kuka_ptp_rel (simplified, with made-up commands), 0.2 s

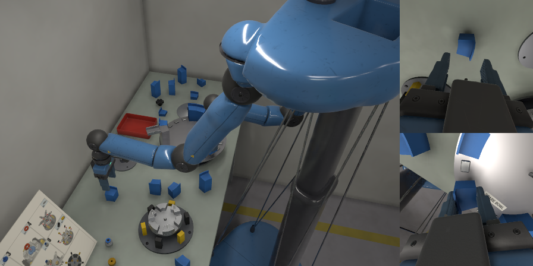R joints -46 0 107 0 -108 -35, 327 37 131, 0 0 -100, 99 -17 0, 35. L joints 29 20 76 0 -97 5, 499 445 104, -1 -1 -100, 56 -83 0, 56. Torso joints 842. Base. Camera -334 839 1159, 49 -54 -68, -73 -68 2

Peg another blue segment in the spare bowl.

R: PTP_REL {A1 -0.02, A2 -0.08, A3 0.12, A4 -0.01, A5 0.00, A6 0.02}
R: GRIP(25.8)
L: PTP_REL {A1 0.41, A2 0.37, A3 -3.07, A4 0.08, A5 2.72, A6 -0.05}
